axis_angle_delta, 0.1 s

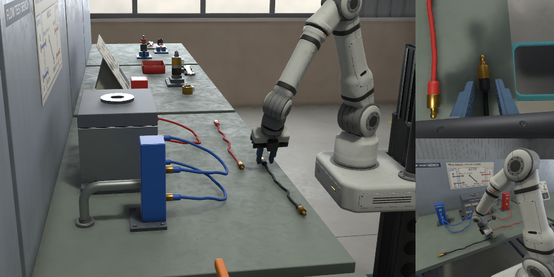R 394 77 25, 2 -42 -91, -100 -6 0, 30. Camera 784 1684 630, -12 -94 -31, -99 12 1

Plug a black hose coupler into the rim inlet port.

position: 0.0 0.0 -1.0; rotation: 0.84 -0.54 0.06 0.2
